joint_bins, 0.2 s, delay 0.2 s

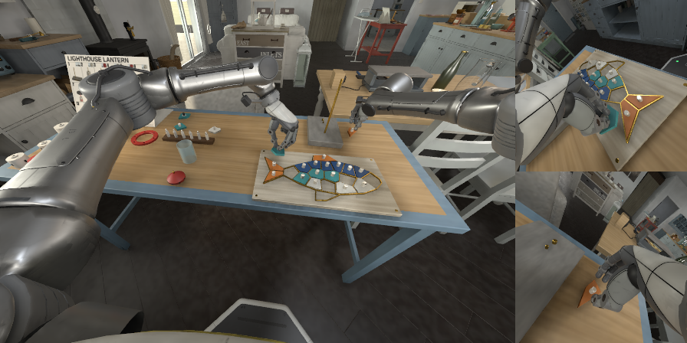R joints 92 51 -106 64 82 -36 47, 887 -341 33, 7 0 -100, 100 -4 7, 34, tips 14 26 134, 26 76 135, 6 76 135, -11 44 71. L joints 89 39 -70 87 119 -69 -44, 632 -7 70, -1 7 -100, 29 96 6, 3, tips 16 -36 134, 25 -53 134, 7 -57 135, -12 -47 60. Torso joints 555. Base. Head 7 45. Camera 137 9 441, 69 9 -72, 13 -99 0

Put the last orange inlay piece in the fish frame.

128 128 128 128 128 128 128 85 128 128 128 128 128 128 128 128 128 128 128 128 130 117 130 121 137 111 102 0 128 128 128 129 127 129 128 128 128 128 128 128 128 128 128 128 128 128
